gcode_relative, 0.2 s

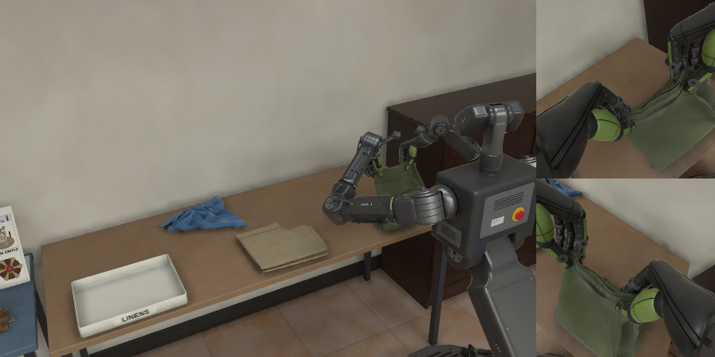R 500 -59 237, -11 30 -95, 97 23 -4, 2, tips 15 36 125, 21 52 126, 4 54 126, -12 45 120, -27 49 110. L 502 64 237, -11 -29 -95, -97 23 4, 0, tips 16 -40 125, 22 -56 127, 4 -55 126, -12 -47 121, -27 -49 109. Base. Camera -995 1164 1166, 82 -34 -45, -41 -91 -6

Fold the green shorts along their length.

T1 G91 G1 X-0.7 Y0.0 Z0.4 A0.0 B0.0 C0.0 S0.0
T2 G91 G1 X-0.7 Y0.0 Z0.4 A0.0 B0.0 C0.0 S0.0
M100 (base) 24.0 0.0 0.0
